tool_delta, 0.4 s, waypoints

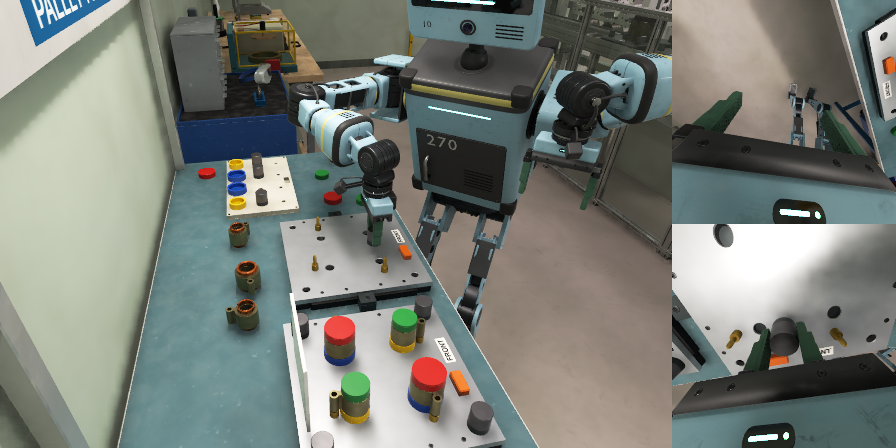R 91 629 907, -1 100 1, -20 -1 98, 35. L 446 462 811, 0 100 0, -83 0 55, 110. Base. Camera 1589, 0 55 84, 100 0 0

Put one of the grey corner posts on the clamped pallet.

R446412500501500500490 L500500500500500500500 B500500500
